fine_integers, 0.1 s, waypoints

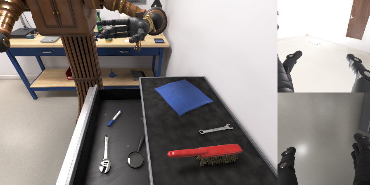R 700 -237 315, 0 0 -100, 0 100 0, 126, tips 0 -75 145, 23 74 147, 0 74 147, -23 74 147. L 641 390 550, 78 -63 -1, 63 78 2, 102, tips 0 62 146, 23 -101 130, 0 -57 148, -23 -101 130. Camera 1132 426 708, -77 6 -63, 6 100 2
69969,-23708,31506,-2,-31414,4,12610,0,-7529,14510,2303,7361,14675,0,7361,14675,-2303,7361,14675,64104,39000,55017,5466,15039,-5148,10154,0,6192,14616,2303,-10120,13049,0,-5732,14798,-2303,-10141,13013

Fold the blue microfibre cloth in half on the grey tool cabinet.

69957,-23682,31498,-7,-31415,11,12610,0,-7528,14510,2303,7361,14675,0,7361,14675,-2303,7360,14675,69030,49831,60046,-1544,13231,-5417,9163,0,5447,14613,2303,-10027,13052,0,-5010,14778,-2303,-9907,13253
